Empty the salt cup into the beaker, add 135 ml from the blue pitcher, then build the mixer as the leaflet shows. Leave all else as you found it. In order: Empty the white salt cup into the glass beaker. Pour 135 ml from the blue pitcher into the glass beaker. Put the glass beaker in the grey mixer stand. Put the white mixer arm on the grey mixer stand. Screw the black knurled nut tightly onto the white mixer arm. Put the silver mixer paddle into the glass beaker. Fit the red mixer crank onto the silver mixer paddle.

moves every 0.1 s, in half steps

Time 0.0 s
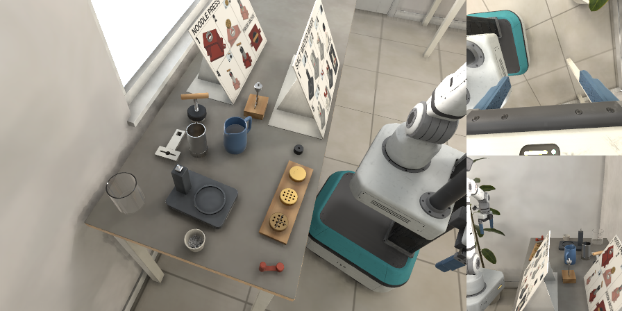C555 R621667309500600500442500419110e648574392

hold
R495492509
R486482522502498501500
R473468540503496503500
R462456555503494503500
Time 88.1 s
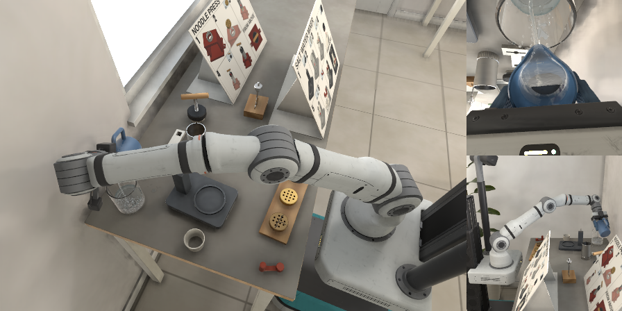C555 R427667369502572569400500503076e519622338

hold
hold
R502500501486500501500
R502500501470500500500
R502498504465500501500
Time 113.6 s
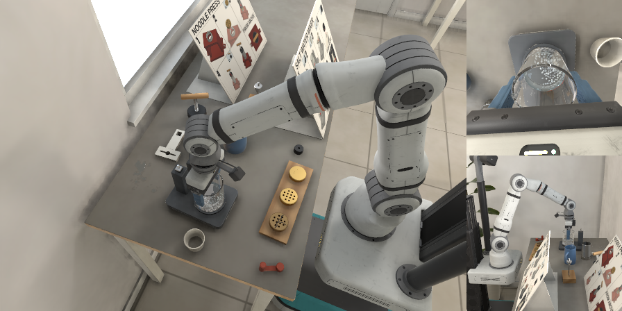C555 R484681350500600500458500409080e567580349

R501506498500500500516
R501502498
R501500498
hold
hold
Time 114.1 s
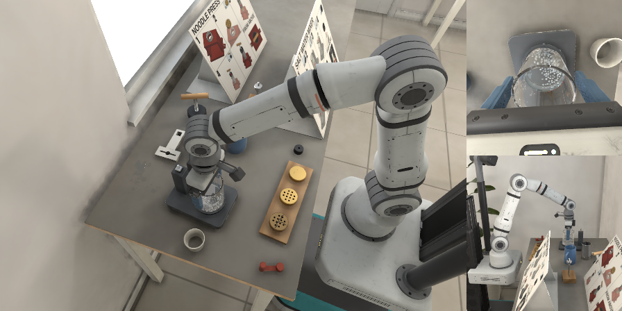C555 R484681350500600500458500409096e567580348

hold
hold
hold
R500482500
R499464502
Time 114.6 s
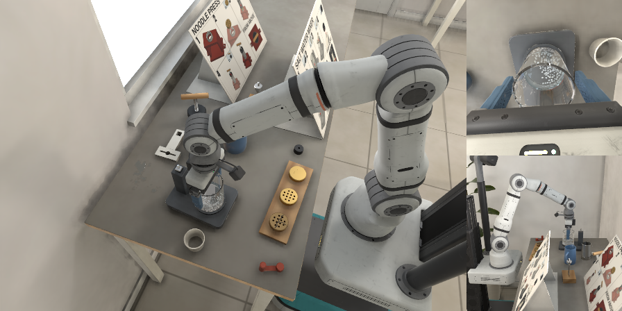C555 R484678350500600500458500409096e568580348

R499440502499498502500
R499428504500494500500
R497422513500488500500
R496430520500482500500
R497458516
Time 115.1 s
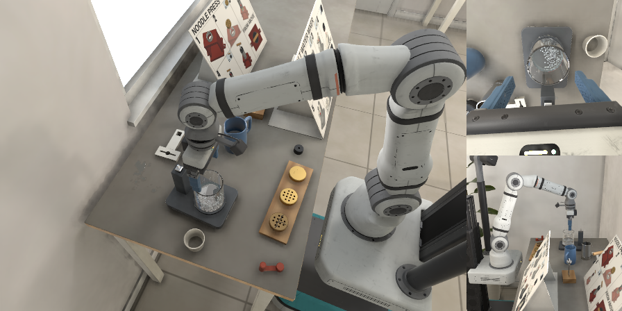C555 R483660353499600500467500406096e573578349

R499484504501494498500
hold
hold
R495490514500486497460
R486484531501472496460
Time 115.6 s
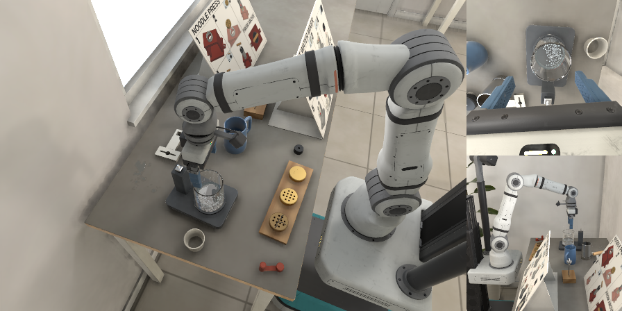C555 R482658355501600501475501403096e573578349

R477490538501464496460
R474502536502464494460
R474506536504464493466
R475504537504464493500
R475502537504462493500
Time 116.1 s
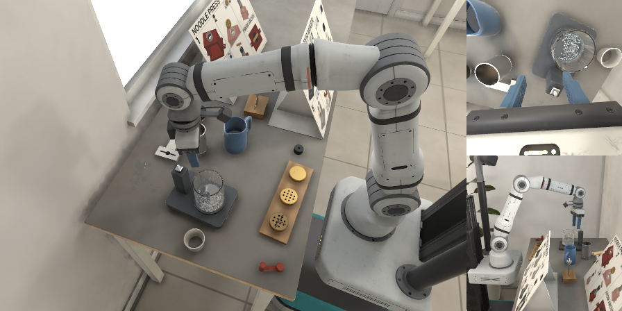C555 R476658365506600504508503400056e564582352

R474504536502462494500
R474506538502464494500
R476506540504464493500
R476504540505464494500
R474504538502464494500
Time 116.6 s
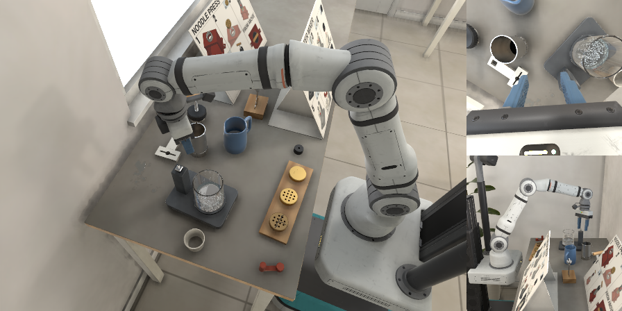C555 R469660375510599510541505409051e555587355

R476504540502464494500
R476504540504464493500
R475504537505464494500
R475504537505464494500
R475504537504464493500
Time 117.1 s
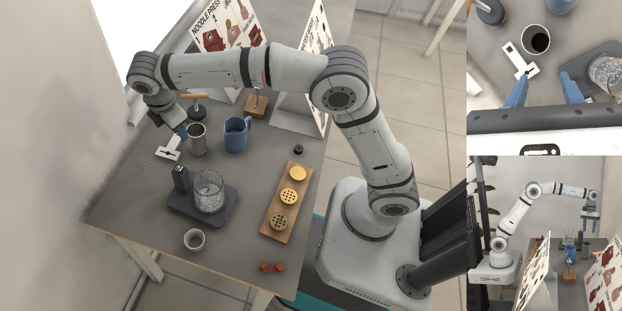C555 R463661385512598517569503428051e547592358

R474506538502464494500
R473506537502464494500
R473508537504464493500
R475520534505468494500
R477536533504470495500
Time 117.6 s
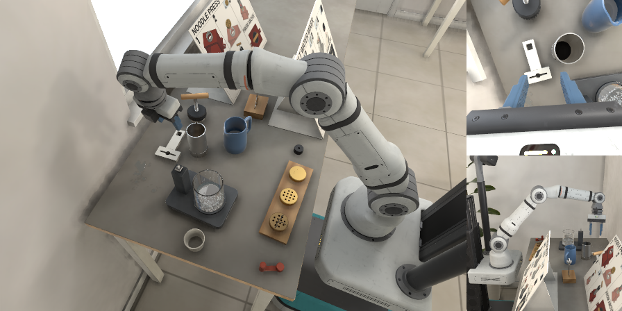C555 R456665395512597523588500453051e540598362

R478552528504474498500
R478564526504480498500
R484558518504484498500
R489542512503488500500
R496520507
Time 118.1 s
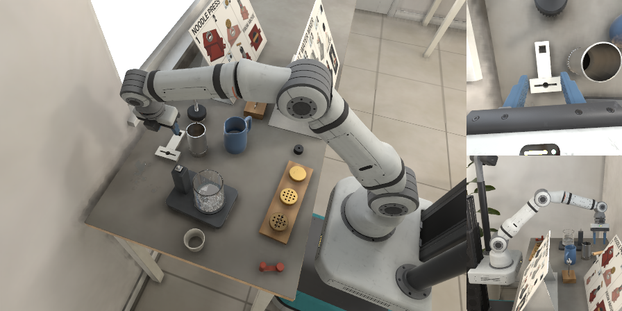C555 R452678400509596527595500468051e535603364

hold
R500500500
hold
R500502500
R500514500
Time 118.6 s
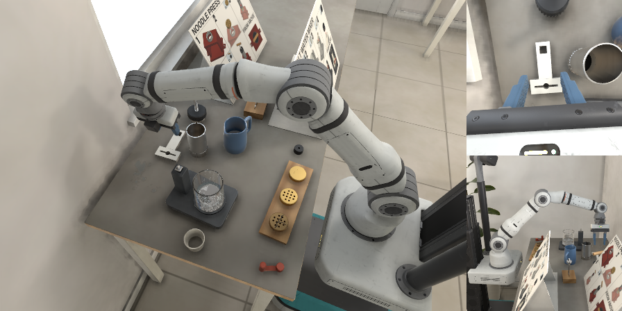C555 R452679400509596528595500468051e535603364

R500528500501500498500
R500544500
R499556502503500500500
R499560502
R498558499503500500500
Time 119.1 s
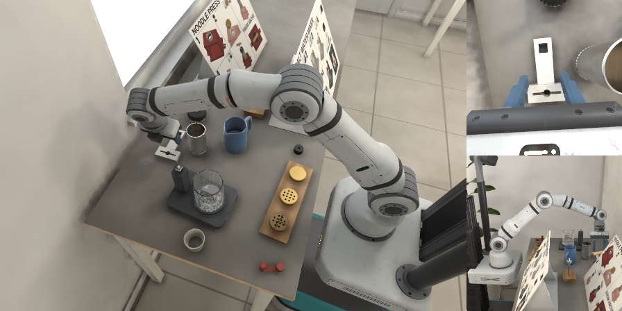C555 R451692401510595529595500468051e532606364

R501548498
R500534500
R500522500
R500516500
hold
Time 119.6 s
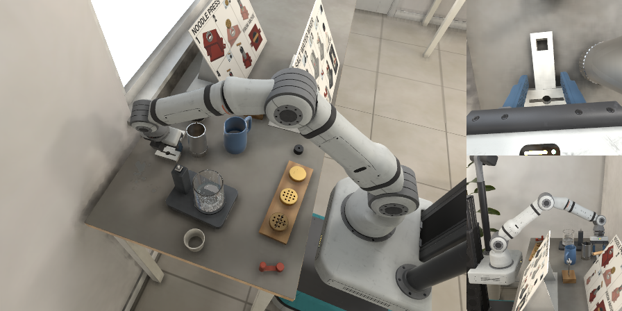C555 R451700400510595530595500468051e529609364

hold
hold
hold
R500500500500500500460
R500500500500500500460
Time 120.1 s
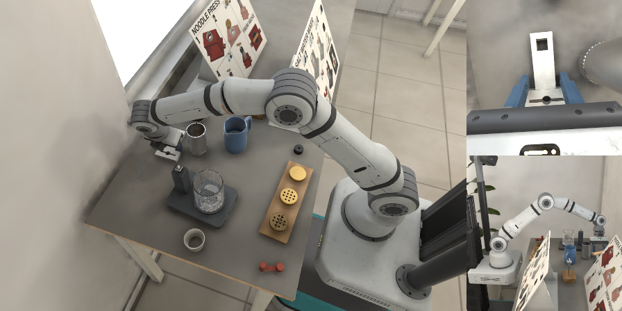C555 R451700400510595530595500468044e529609364

R500500500500500500460
R500498500500500500461
hold
hold
hold
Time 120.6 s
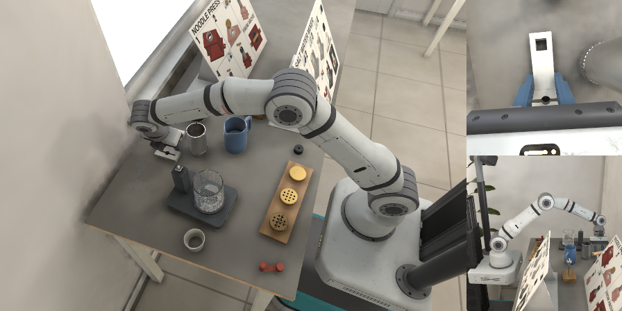C555 R451700400510595530595500468031e529609364

hold
R500494500
R501486498
R503474500
R504462498
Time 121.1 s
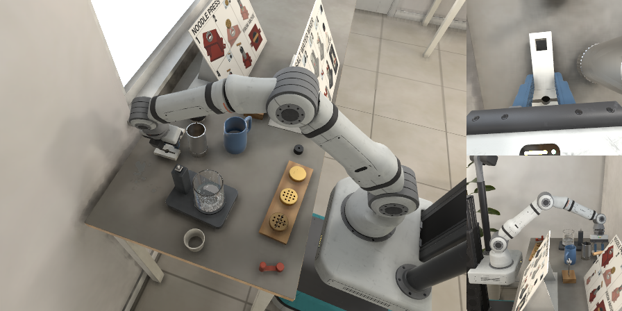C555 R451696400510595530595500468031e530608364

R503444500
R501430498
R501424498
R501424498
R501424498
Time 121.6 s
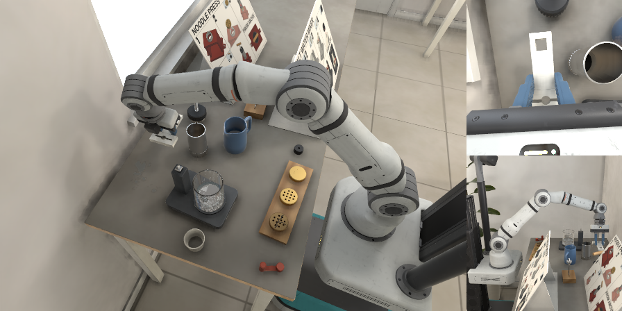C555 R452677400510595530595500468031e534603363

R502428494500498500500
R502432483500492500500
R504436471501484498500
R507444461501478498500
R511454457500474500500
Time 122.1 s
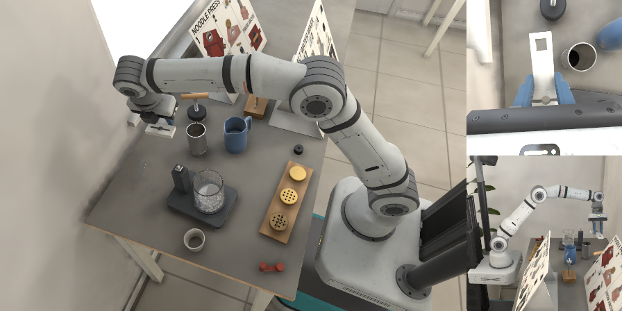C555 R453661393506595531598500480031e539598360

R517470456500470500500
R520484462500468500500
R522492463500466500500
R523496467500466500500
R522498466498464499500
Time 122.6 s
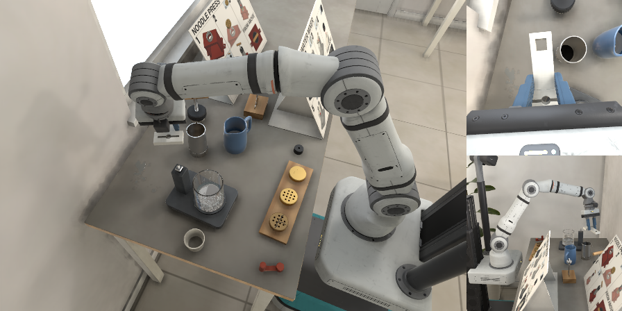C555 R459658384497595532599500511031e550589354

R522500466498464499500
R522498466500466500500
R520496465499466502500
R520496465500464500500
R523496467500464500500
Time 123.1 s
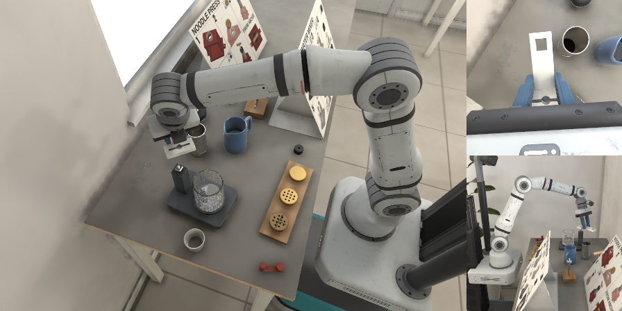C555 R464658375487595529590500543031e561583351

R525496466500466500500
R522498463500466500500
R520500462498464499500
R523500462498464499500
R525500463500466500500
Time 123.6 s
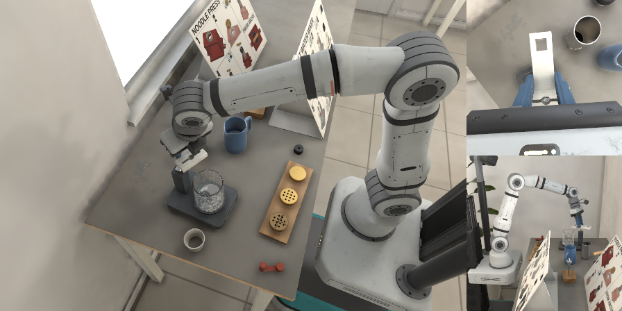C555 R470657365478595523572500569031e571579349

R523500462500466500500
R523500465500464500500
R522500466499464502500
R521504468499468502500
R518512471498472499500
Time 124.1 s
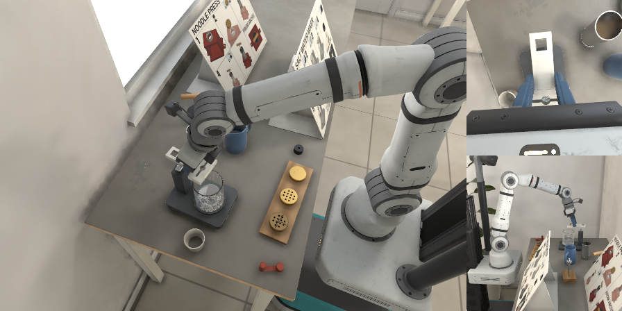C555 R476658356472595515547500588031e581576348

R514520481498482499500
R508524491500492500500
R503522497
R501518498
R501514498
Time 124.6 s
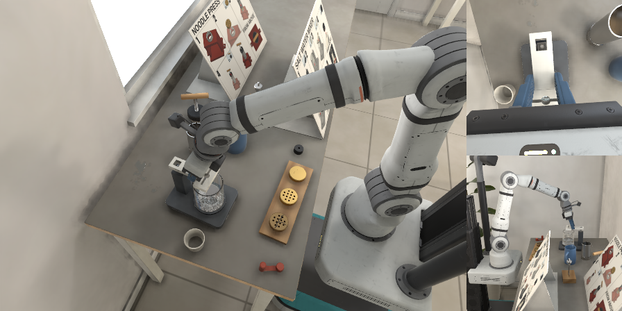C555 R477664354471595514542500591031e581576347

R500510500
R500506500500498500500
hold
R500498500
hold
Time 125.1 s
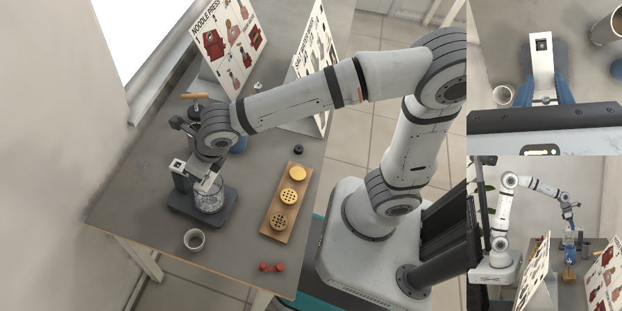C555 R477665354471595513541500591031e581576347

hold
R502500501
R504502501
R503504500
R502506501
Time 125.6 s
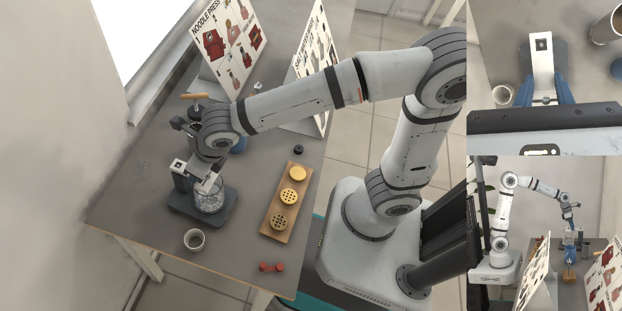C555 R477666354471595513541500591031e581576347

R500506500
R500506500
R500506500
R500506500
R500506500
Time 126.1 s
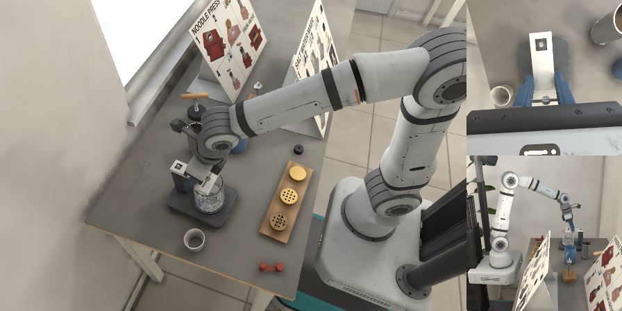C555 R477668354471595513541500591031e580576347

R500506500
R500506500
hold
R500502500
R502502501
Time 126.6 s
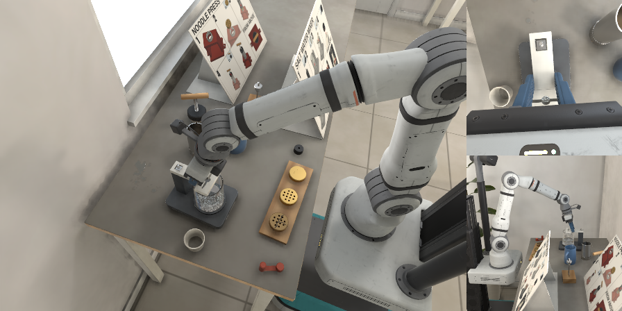C555 R477669354471595513541500591031e580576347

hold
hold
R500502500
hold
hold
